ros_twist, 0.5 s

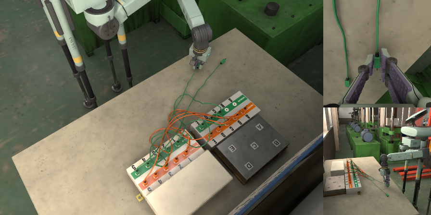R 561 310 33, -8 17 -98, -92 -40 0, 13. Base. Camera 1114 -344 1009, -41 32 -86, 60 80 1

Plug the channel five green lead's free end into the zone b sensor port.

twist: {linear: {x: 0.019, y: -0.014, z: 0.082}, angular: {x: -0.60, y: -0.08, z: -0.12}}
gripper: {position: 0.000}
cmd_vel: {linear: {x: 0.000, y: 0.000}, angular: {z: 0.000}}
